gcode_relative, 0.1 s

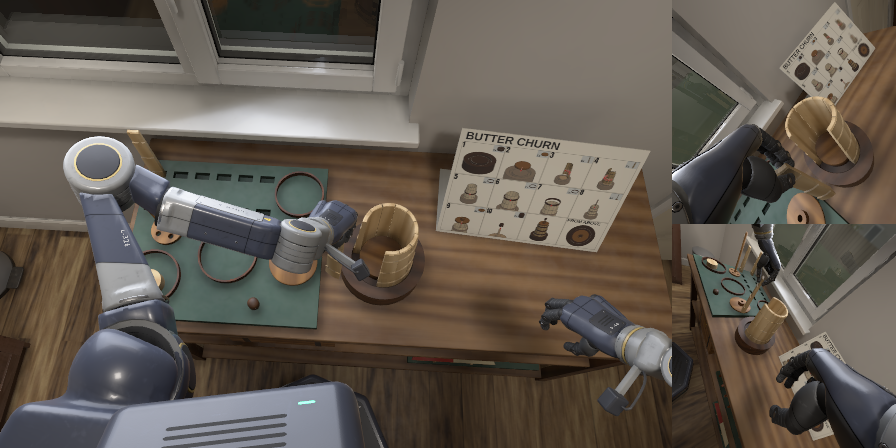R 404 -340 353, 0 0 -100, 57 82 0, 32, tips 15 23 124, 24 70 126, 6 70 125, -10 40 66, -22 38 59. L 446 86 292, 0 0 -100, -99 14 0, 5, tips 15 -35 124, 23 -54 126, 5 -54 125, -10 -42 56, -22 -42 51. Base. Camera 123 -34 1195, 36 14 -92, 38 -93 0

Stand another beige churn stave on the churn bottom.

T1 G91 G1 X-0.1 Y-0.4 Z-0.1
T2 G91 G1 X-0.7 Y-21.0 Z-1.5 A0.1 B0.0 C-1.0 S0.0
